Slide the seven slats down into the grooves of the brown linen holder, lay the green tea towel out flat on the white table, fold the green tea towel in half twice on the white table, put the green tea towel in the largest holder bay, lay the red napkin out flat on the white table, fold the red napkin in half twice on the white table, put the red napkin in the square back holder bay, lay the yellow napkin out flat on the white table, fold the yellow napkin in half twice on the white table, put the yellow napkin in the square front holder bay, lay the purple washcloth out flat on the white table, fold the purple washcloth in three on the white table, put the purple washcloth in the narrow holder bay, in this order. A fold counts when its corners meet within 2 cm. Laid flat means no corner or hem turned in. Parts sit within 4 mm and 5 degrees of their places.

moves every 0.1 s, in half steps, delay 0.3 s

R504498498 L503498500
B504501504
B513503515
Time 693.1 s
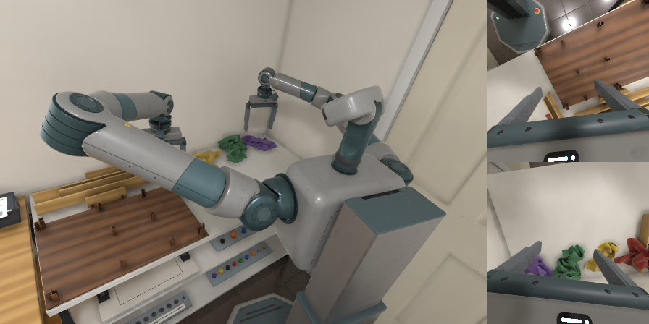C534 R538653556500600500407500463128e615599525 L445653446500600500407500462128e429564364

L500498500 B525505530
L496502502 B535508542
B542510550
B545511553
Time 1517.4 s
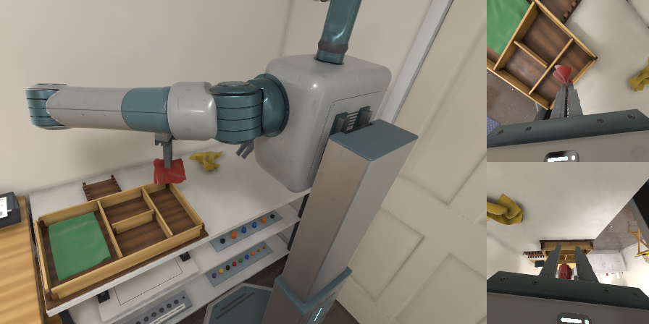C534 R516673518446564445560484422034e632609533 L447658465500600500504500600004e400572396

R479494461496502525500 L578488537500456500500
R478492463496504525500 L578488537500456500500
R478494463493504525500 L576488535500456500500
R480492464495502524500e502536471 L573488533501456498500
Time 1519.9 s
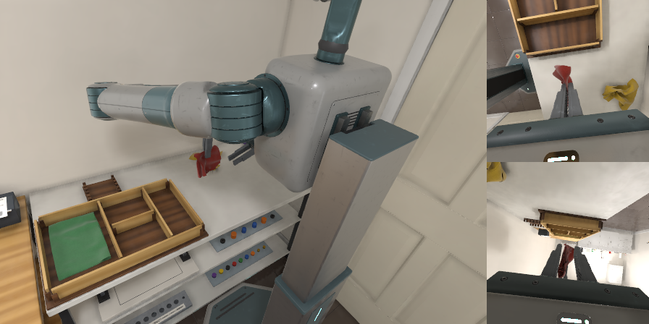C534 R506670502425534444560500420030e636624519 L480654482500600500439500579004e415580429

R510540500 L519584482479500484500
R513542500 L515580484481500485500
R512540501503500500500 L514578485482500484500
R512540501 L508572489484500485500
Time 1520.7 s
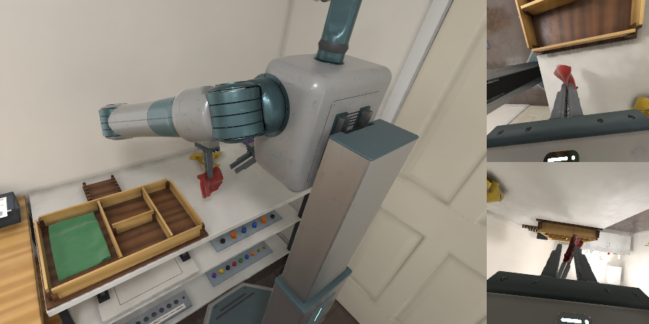C534 R509683504425534443561501421030e635629514 L485679477516596478442527577004e421596428

L496546502492498494500
L491534508
L487526513
L487522517
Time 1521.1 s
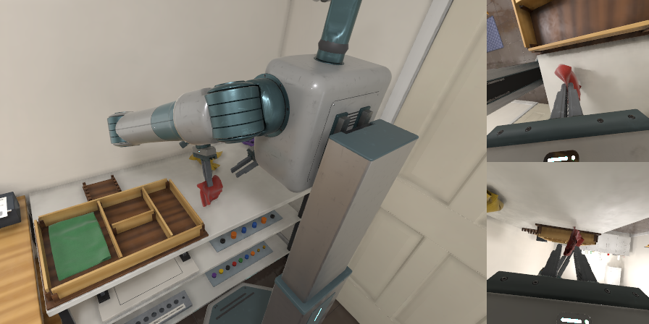C534 R511689504425534443561501421030e634631513 L486690477523592469444539573004e425603429

L485518519
L484516521
L483516519503500502500
L483518519
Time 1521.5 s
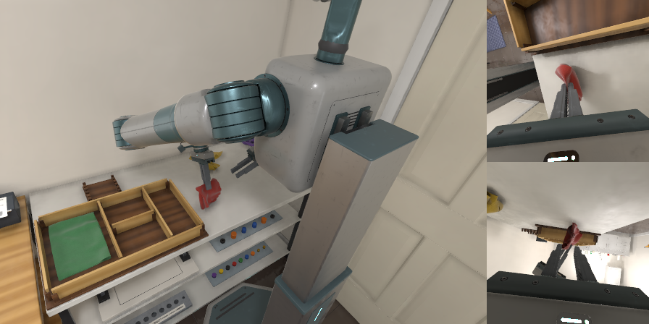C534 R511689504425534443561501421030e634631513 L484695479524591467444541572004e428605431

L484518518505500504500
L484520518505500504500
L487520517506500505500
L487524517506500505500
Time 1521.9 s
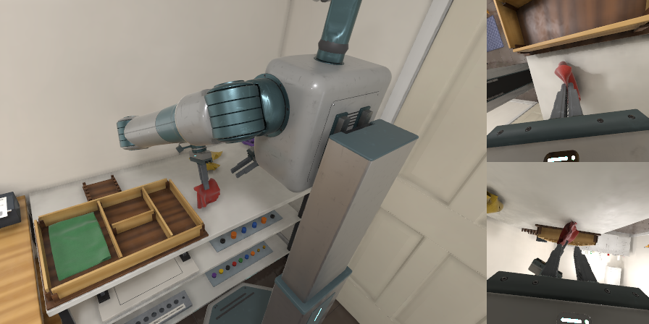C534 R511689504425534443561501421030e634631513 L481698483524592468444540573004e430606432

L486524515506500505500
L486526515506500505500
L487526513509500504500
L490528513511500506500
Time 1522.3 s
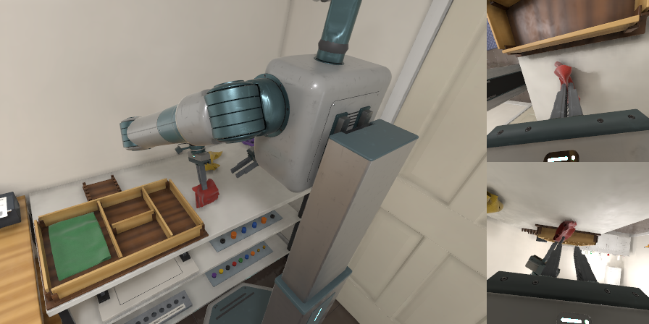C534 R511689504425534443561501421030e634631513 L479702486522593471443536574004e431607434

L491528508511500508500
L494528508511500508500
L495528506511500508514e504504501
L495526506514500508503
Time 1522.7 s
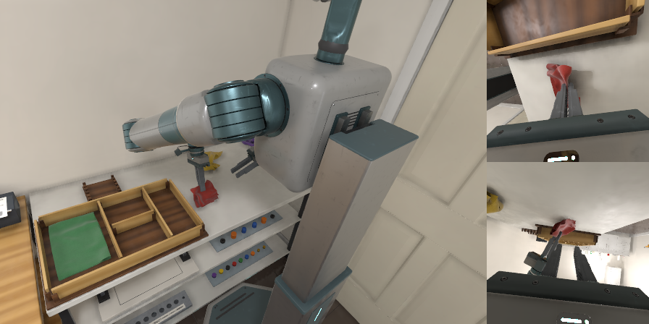C534 R511689504425534443561501421030e634631513 L477706488519595474443532575004e433609434

L495520506514500508500
L494512505511500508505
L495504504510500507517
L495500504510500507500
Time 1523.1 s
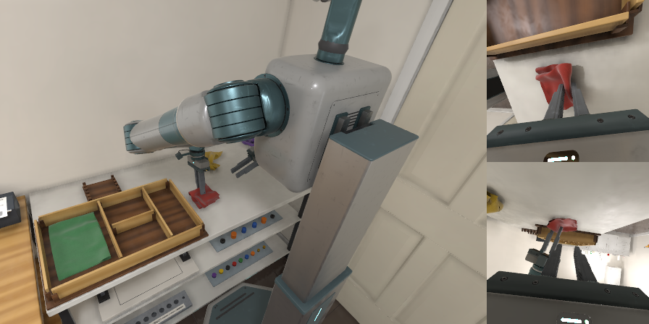C534 R511689504425534443561501421030e634631513 L476711490515597480441525577018e433610433

L494498505510500507508
L494498505508500506500
L494496505508500506505
L492494504508500506500
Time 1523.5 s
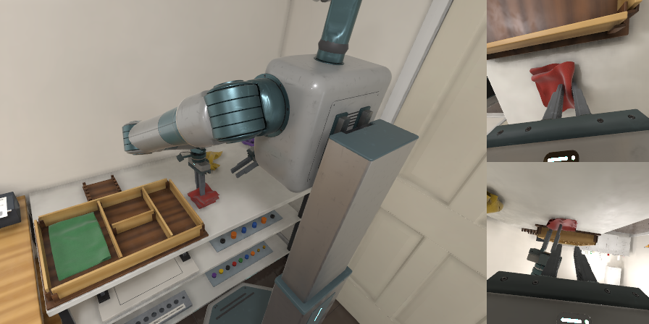C534 R511689504425534443561501421030e634631513 L475714492510599487440516578021e433610432

L496488502506500505500
L497480500505500504500
L500472497505500504500
L501468496
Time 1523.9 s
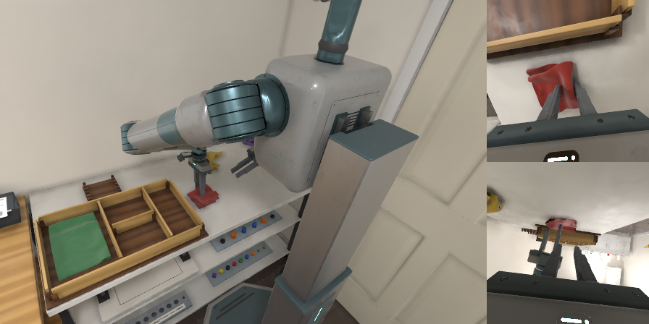C534 R511689504425534443561501421030e634631513 L474713493506599491440510579034e432610432

L501468496504500501500
L500466493504500501500
L500464490
L499460484
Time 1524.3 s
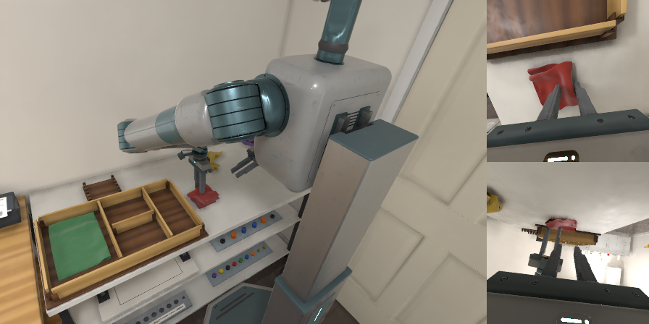C534 R511689504425534443561501421030e634631513 L473710493504600494439507579034e430608431

L500458480
L499460479
L499466482
L500478487
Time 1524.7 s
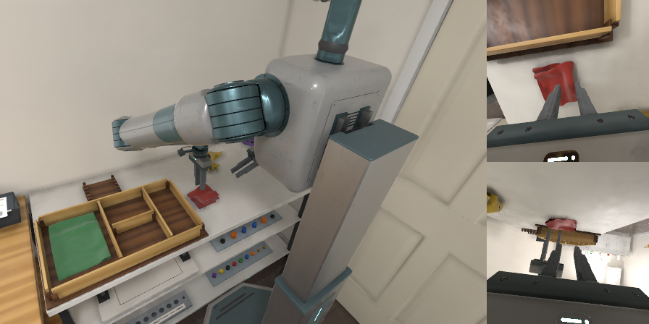C534 R511689504425534443561501421030e634631513 L474704492503600496439505579034e426605429

L499488492
hold
hold
hold
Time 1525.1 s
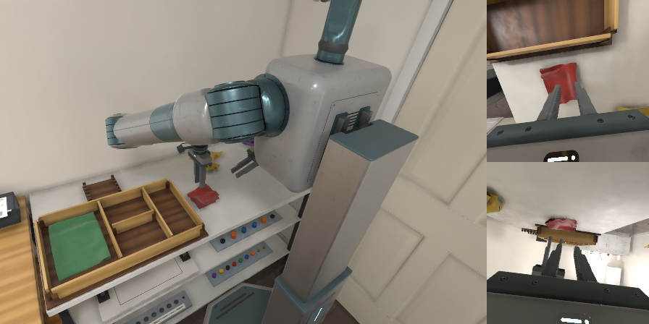C534 R511689504425534443561501421030e634631513 L473698489503600496439505579034e423602427

L504500498500496500500
L510502497502490501500
L521506496500480503500
L529510495500470503500e514516508
L534512495500464503500
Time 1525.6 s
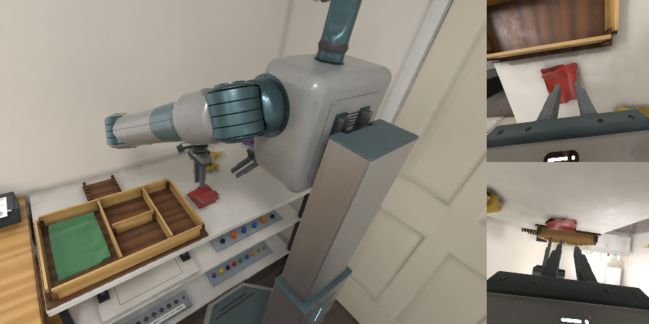C534 R511689504425534443561501421030e634631513 L474698489503600496439505579034e423602427

L538514494500460503500
L538514494503460502500
L538516494503460502503
L538514494503458502500
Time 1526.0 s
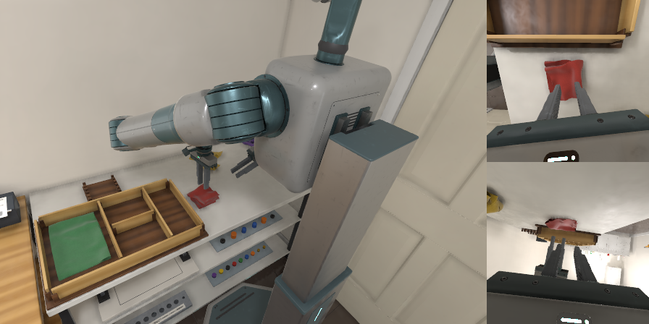C534 R511689504425534443561501421030e634631513 L478700489502600497426504567034e425605428

L540514493500458503495
L539514495500458503500
L539514495500460503500
L535514494503460502500
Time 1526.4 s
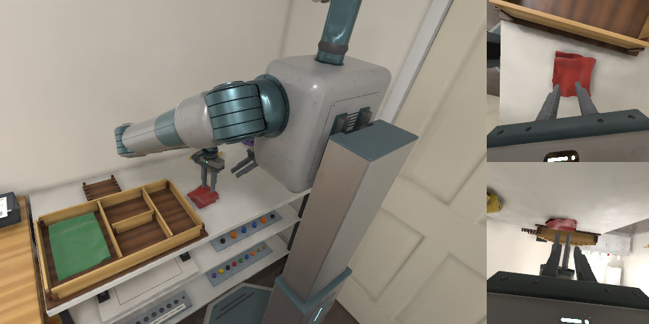C534 R511689504425534443561501421030e634631513 L485703488501600498412502547037e429610428

L534512491503464502500
L528510493503470502500
L519508495502478501500
L511504496
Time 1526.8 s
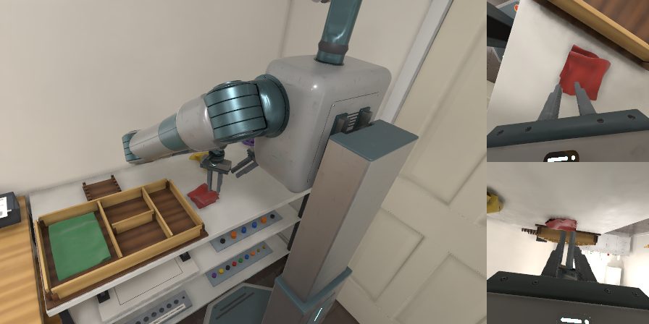C534 R511689504425534443561501421030e634631513 L491705488500600499403500525032e434616428

L505502496500494500500
hold
hold
hold
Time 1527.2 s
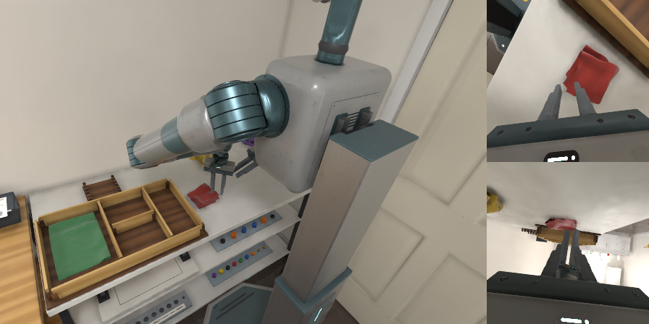C534 R511689504425534443561501421030e634631513 L494707487499600499401499513032e437620428

L498504509500510500500
L499512522500522500505e510488523
L499520532500530500500e514486531
R501500498 L499522534501534498500
L498522526501526498497
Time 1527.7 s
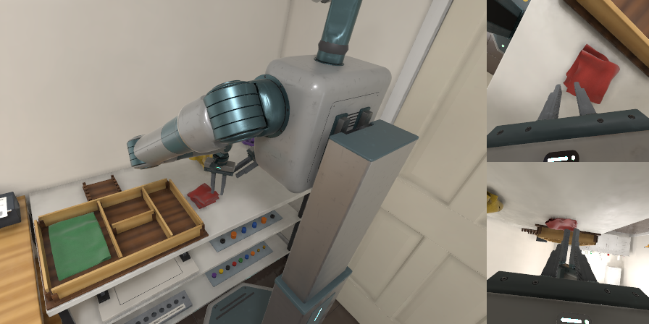C534 R511689504425534443561501421030e634631513 L494707488499600499401499515032e437620428

L498520516
L499518504
L500516500
L501516498
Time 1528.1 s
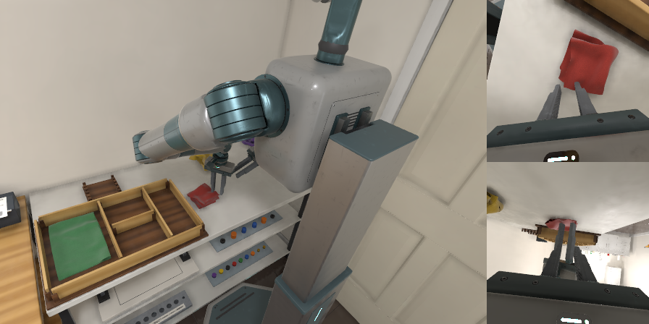C534 R511689504425534443561501421030e634631513 L494711493500600499405500531034e440618433

L498516499
L500512497
L500508497
L500508497500500500496
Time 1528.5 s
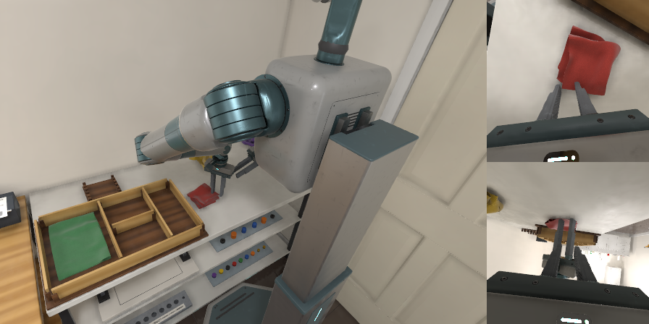C534 R511689504425534443561501421030e634631513 L494714494500600500406500533034e441619433

hold
L501508496501500498495
hold
L504508495500500497497
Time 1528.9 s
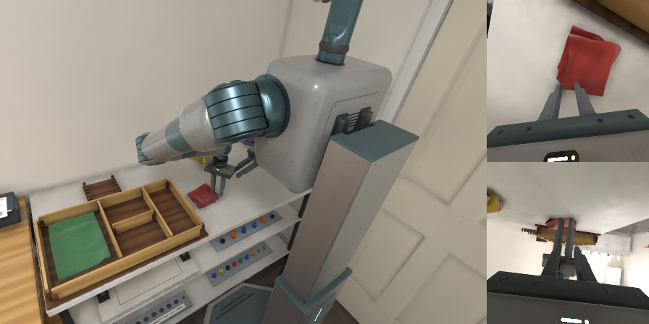C534 R511689504425534443561501421030e634631513 L494715494499600500406499533031e442619433

hold
L504508495500500497497
hold
L504508495500500497495
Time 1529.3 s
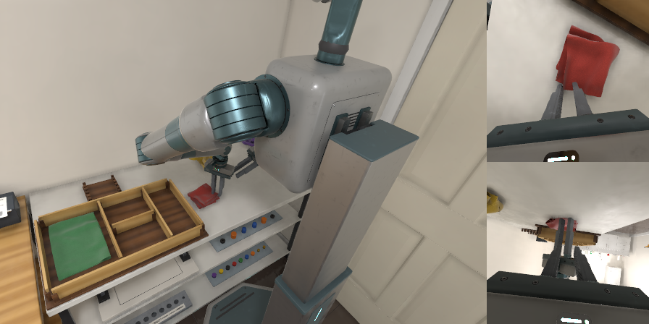C534 R511689504425534443561501421030e634631513 L494715494499600500406499533024e442619433

hold
hold
hold
L503508492501500498495
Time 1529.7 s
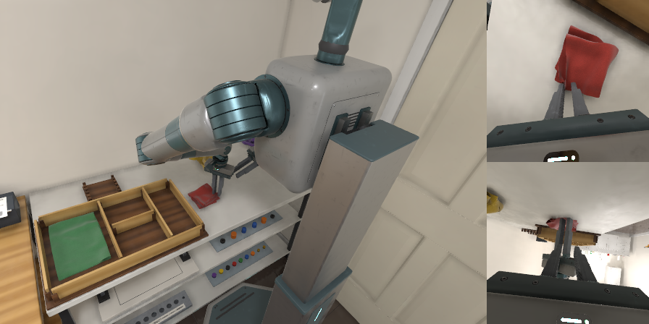C534 R511689504425534443561501421030e634631513 L494715494499600500406499533017e442619433

hold
hold
hold
L502508494500500497496
hold
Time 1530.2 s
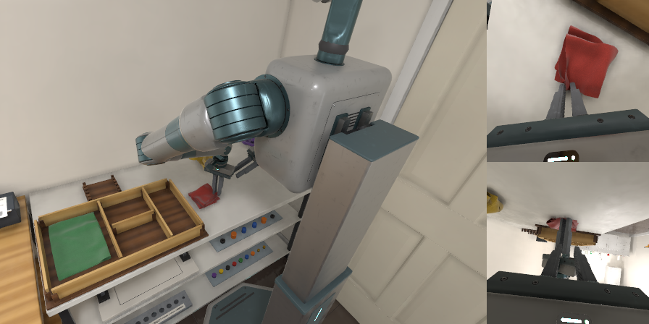C534 R511689504425534443561501421030e634631513 L494715494498600500406498533013e442619433

L502508494500500497497
hold
L502508494498500499497
hold
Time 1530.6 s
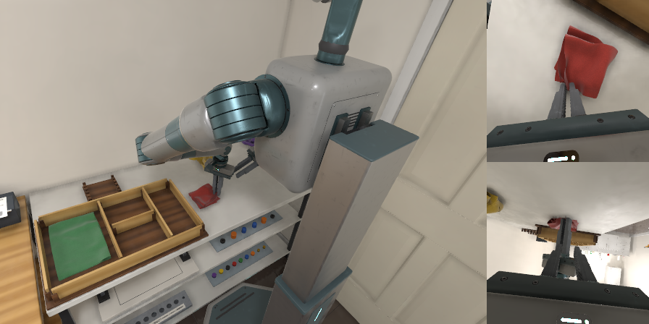C534 R511689504425534443561501421030e634631513 L494715494499600500406499533010e442619433

hold
hold
hold
hold
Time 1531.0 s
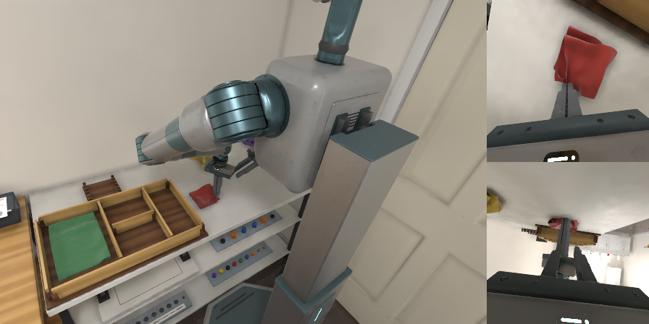C534 R511689504425534443561501421030e634631513 L494715494499600500406499533002e442619433

L503500492
L503490492
L500480493
L499470494
L498464496
L498464496
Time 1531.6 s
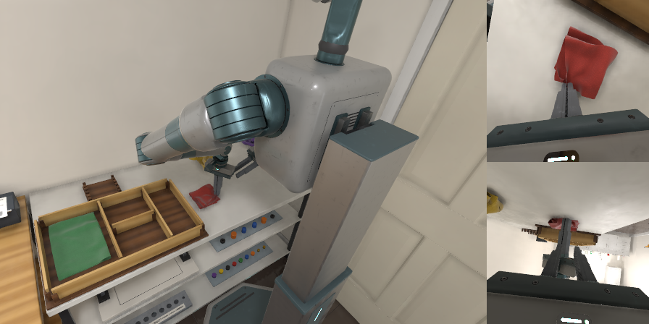C534 R511689504425534443561501421030e634631513 L494714494499600500406499533002e442619433

R500498497 L497464498
L500464497
L500466497
L500470497
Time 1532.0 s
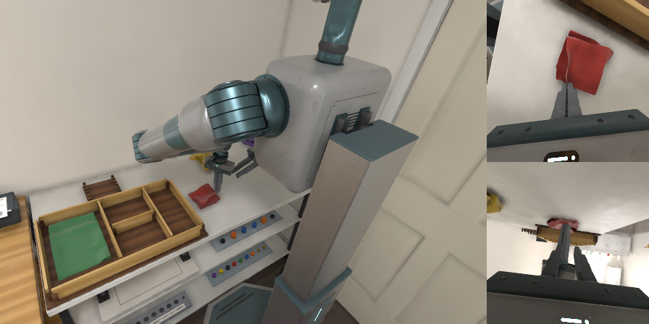C534 R511689504425534443561501421030e634631513 L494709494499600500406499533002e439617433

L500480497
hold
hold
hold
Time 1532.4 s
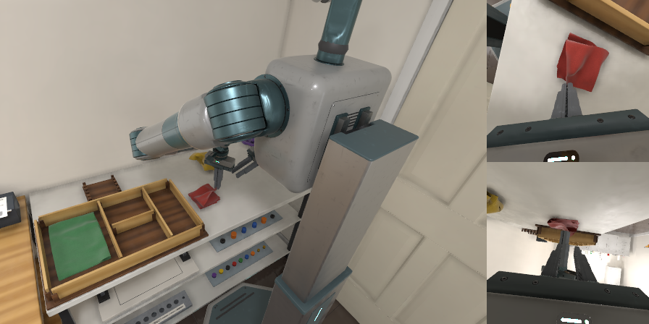C534 R511689504425534443561501421030e634631513 L494704494499600500406499533002e438615433

L498490496
L493480492e487484500
L490464487501502498500
L485452483501504498500
L483442479
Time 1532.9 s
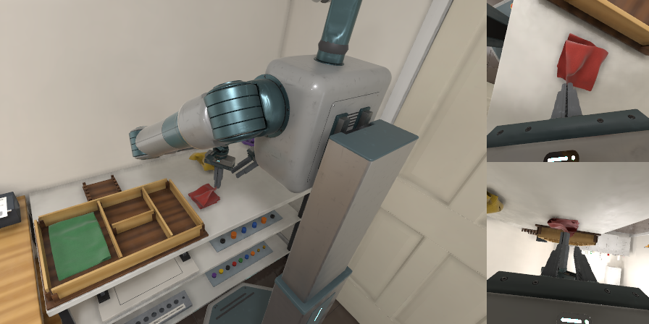C534 R511689504425534443561501421030e634631513 L494702494499600500406499533002e437615433

L483436479500504500500
L483434477500504500500
L481432478500504500500
L481432478498504499500
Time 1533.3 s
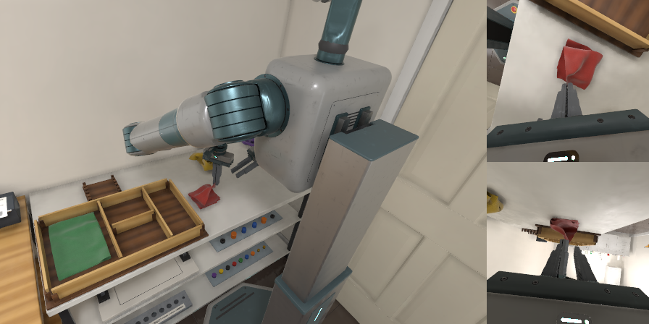C534 R511689504425534443561501421030e634631513 L492695492500600501406500535002e433610432

L481428478498506499500
L485424483500508500500
L485422486500508500500e475450503
L489418492500510500500
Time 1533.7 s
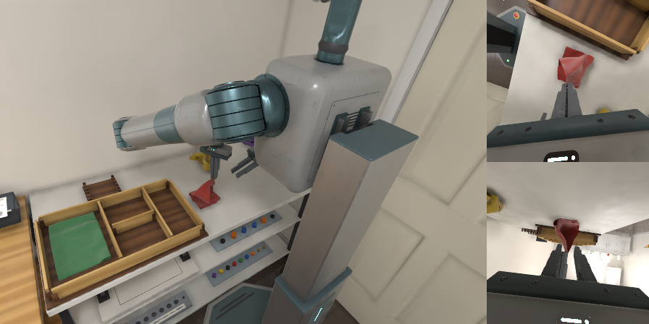C534 R511689504425534443561501421030e634631513 L489684488500600501407500537002e427605430

L492414494499510502500
L492414494499512502500
L494412495500512500500
L492412494498512499500
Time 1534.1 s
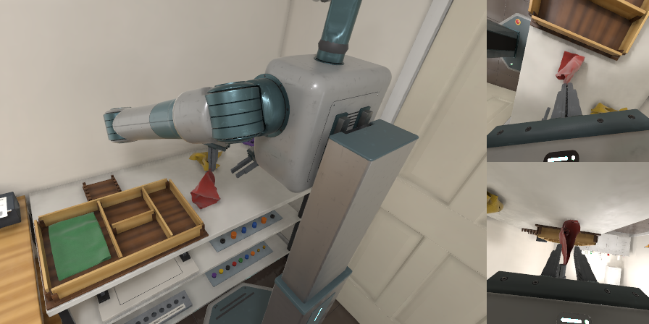C534 R511689504425534443561501421030e634631513 L486672486500600501409500541002e422597430

L494412495498512499500
L494416495500512500500
L495422496500510500500
L496436495500508500500
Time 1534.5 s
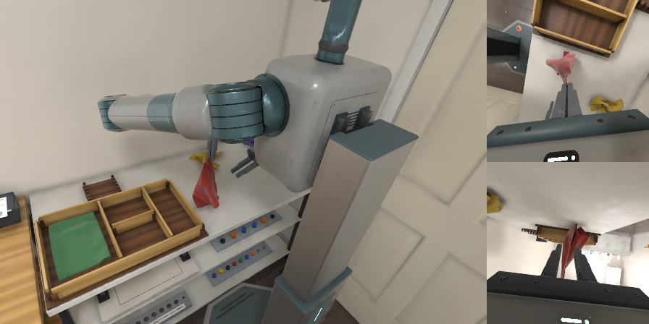C534 R511689504425534443561501421030e634631513 L485659486500600501411499546002e419589431

L498452496
L498472496
L498486496500502500500
hold
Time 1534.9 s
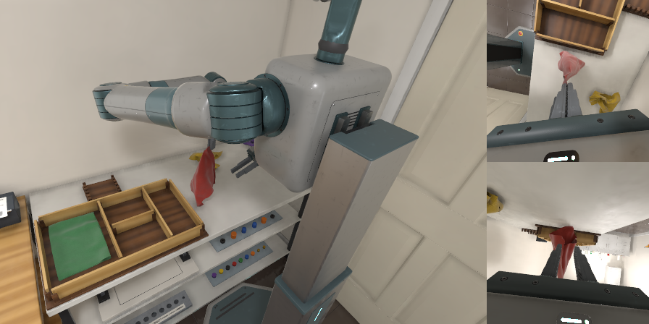C534 R511689504425534443561501421030e634631513 L484645486500600501415499552002e417581432

hold
hold
hold
hold
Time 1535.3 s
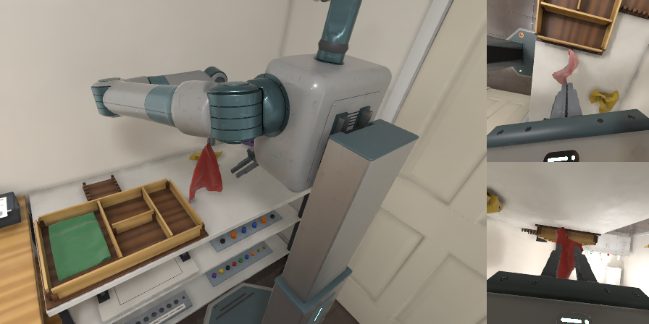C534 R511689504425534443561501421030e634631513 L484640485500600501415500553002e417579433

hold
hold
hold
hold
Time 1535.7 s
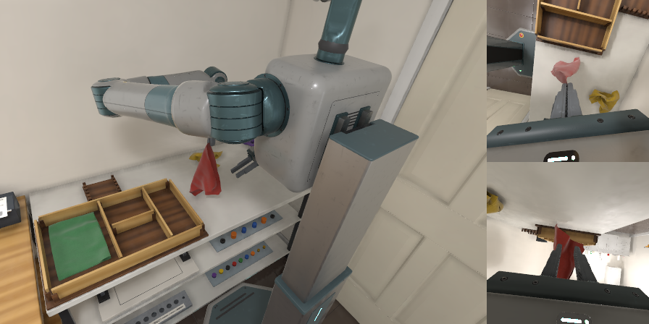C534 R511689504425534443561501421030e634631513 L484640485500600501416500554002e417579433

hold
hold
hold
hold
